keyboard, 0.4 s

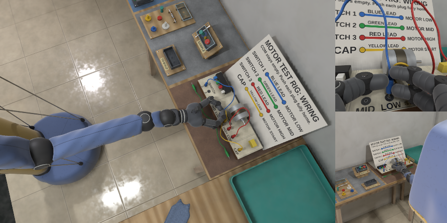R 251 1007 304, 97 16 16, 16 0 -99, 2, tips 0 -15 159, 15 6 161, -15 12 161. Base. Camera 1081, 0 96 29, 100 0 0

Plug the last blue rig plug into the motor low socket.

> f3 x2
